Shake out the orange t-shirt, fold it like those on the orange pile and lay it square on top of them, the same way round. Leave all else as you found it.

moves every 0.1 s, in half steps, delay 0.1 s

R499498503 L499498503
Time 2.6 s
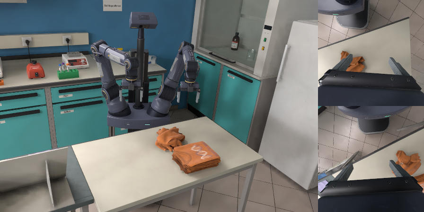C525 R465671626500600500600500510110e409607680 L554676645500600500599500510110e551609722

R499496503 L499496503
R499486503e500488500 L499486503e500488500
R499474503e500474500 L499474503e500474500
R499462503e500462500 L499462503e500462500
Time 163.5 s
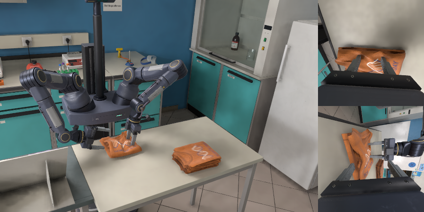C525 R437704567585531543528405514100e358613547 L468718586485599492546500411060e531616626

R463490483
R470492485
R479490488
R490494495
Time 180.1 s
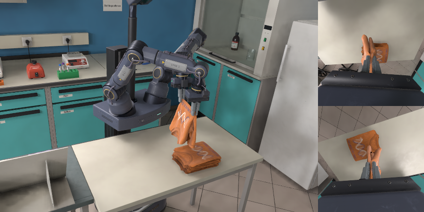C525 R555650551499600503405500467007e480580570 L542650588507598481594500533007e563577672

B526537540
B521528531
B514519521
B507510511
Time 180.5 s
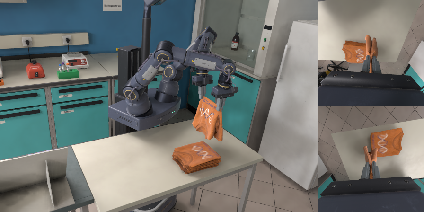C525 R587650567498600503410499456007e510580576 L569650602509598481590500544007e579577688

hold
hold
hold
hold
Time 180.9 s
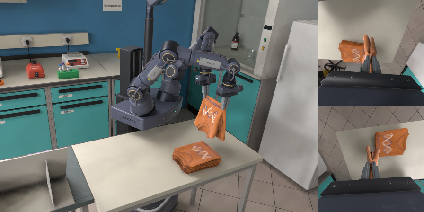C525 R591649570498600503411500455007e515580578 L573649605510598482589500546007e582577691

hold
hold
hold
hold
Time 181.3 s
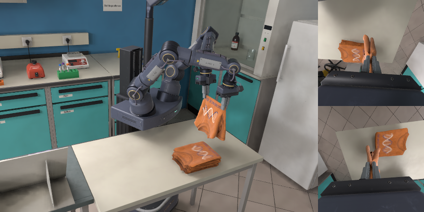C525 R591650570498600503411500455007e515580578 L573650605510598482589500546007e582577691

hold
hold
hold
hold
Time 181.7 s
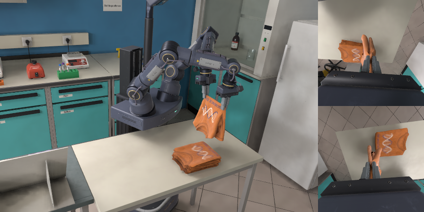C525 R591650570498600503411500455007e515580578 L573650604510598482589500546007e582577691

hold
hold
hold
hold
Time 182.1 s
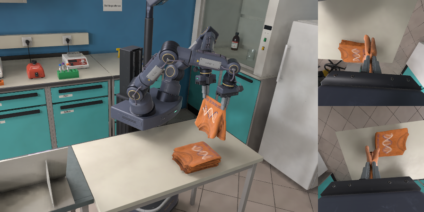C525 R591650570498600503411500455007e515580578 L573650604510598482589500546007e582577691

hold
hold
hold
hold
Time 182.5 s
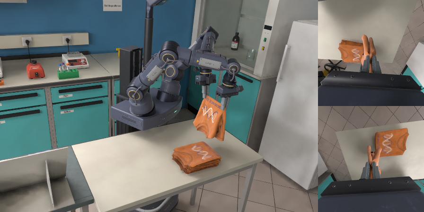C525 R591650570498600503411500455007e515580578 L573650604510598482589500546007e582577691

hold
hold
hold
hold
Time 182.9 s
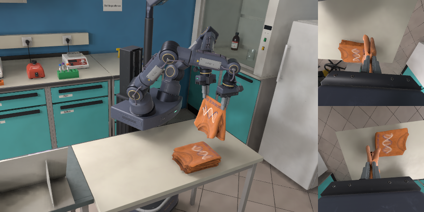C525 R591650570498600503411500455007e515580578 L573650604510598482589500546007e582577691

hold
hold
hold
hold
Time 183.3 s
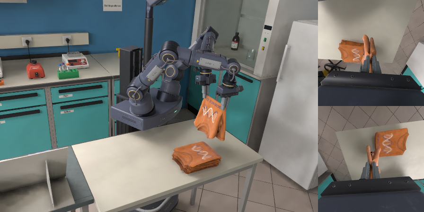C525 R591650570498600503411500455007e515580578 L573650604510598482589500546007e582577691

hold
R489498491 L490498489
R479498480 L482498476
R469498464 L467498464
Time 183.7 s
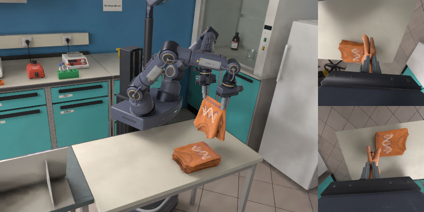C525 R591650569498600503411500454007e514580577 L572650604510598482589500546007e582577690

R463498457 L459498457
R460498454 L457500453
R461498456 L460502454
R458500455 L462504453
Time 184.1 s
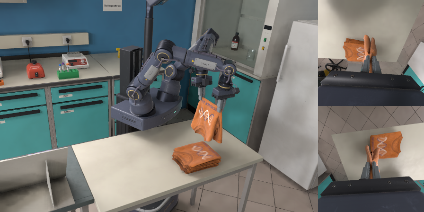C525 R584649561499600503411500455007e509579575 L565649595510598482589500546007e581579680

R459500457 L462502455497500499500
R459502457497500499500 L461500458e493514452
R459504457 L462498460
R459504459 L460500460
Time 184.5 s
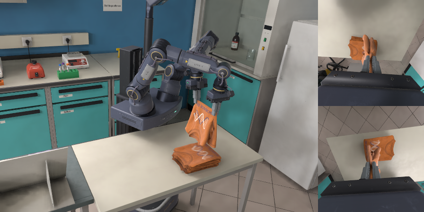C525 R574650550499600502411500455007e500577572 L556650584510598481589499546007e578582666

R462504460 L459502459498500501500
R462502462 L460502460
R461502462 L463500464
R461502462 L464500466
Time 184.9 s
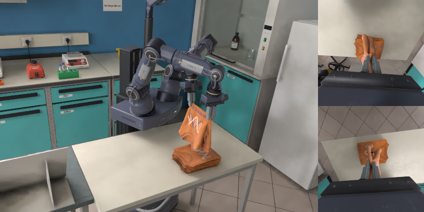C525 R567651542499600502411500455007e496576570 L549651577510598481589500546007e575583659

R461504462 L464504466
R461504462 L463506464
R461504464498500501500 L461504462e478520457
R462504466 L461504464497500499500e478522459
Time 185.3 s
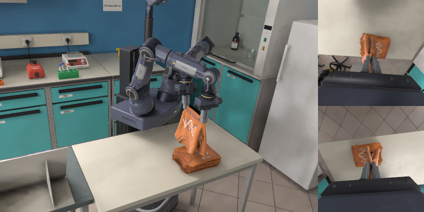C525 R558652533499600502411500455007e491576569 L540652568510598481589500546007e568587648

R462504468 L464506466e475520462
R464510467497500499500 L462512468
R465518469 L461518471498502501500
R462530468 L461526471496502499500
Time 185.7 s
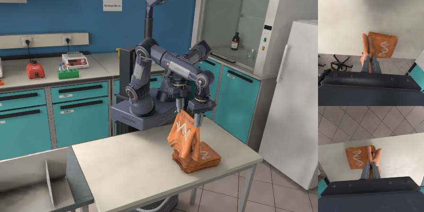C525 R551654527499600501411500455007e488576568 L533654561511598481589500546007e564590642

R464534472497502499500 L465532469
R470528478 L471530476
R478518484 L478522484
R489508493 L490510495
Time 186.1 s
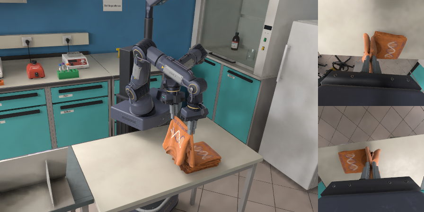C525 R544661520500600500410500456007e485577566 L526660555511597479589500545007e558594635

hold
hold
hold
hold
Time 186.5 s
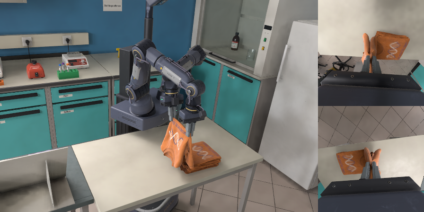C525 R542662519500600500410500456007e485577566 L525662554511597479589500545007e557595634

hold
hold
hold
hold
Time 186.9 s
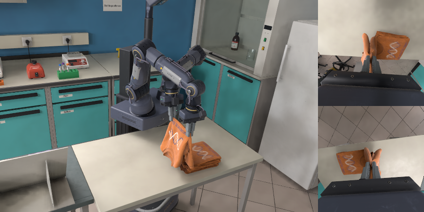C525 R542662519500600500410500456007e485577566 L525662553511597479589500545007e557595634

R502496506 L502498506
hold
hold
hold
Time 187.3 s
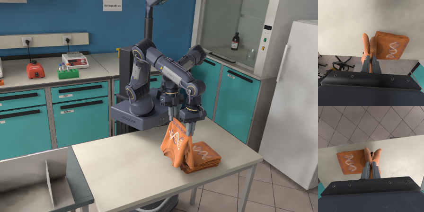C525 R543662519500600500410500456007e485577566 L525661554511597479589500545007e557595634

hold
hold
hold
hold
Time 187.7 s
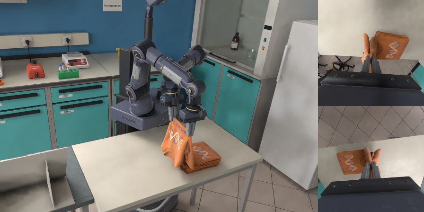C525 R543662519500600500410500456007e485577566 L525662554511597479589500545007e557595634

hold
hold
hold
hold
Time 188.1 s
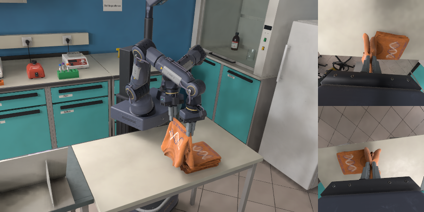C525 R543662519500600500410500456007e485577566 L525662554511597479589500545007e557595634

hold
L499500504
R499508503499500503500 L501508504499502503500
R499518503497500505500 L504518505496502506500
R504524505495498510500 L507526508493502511500
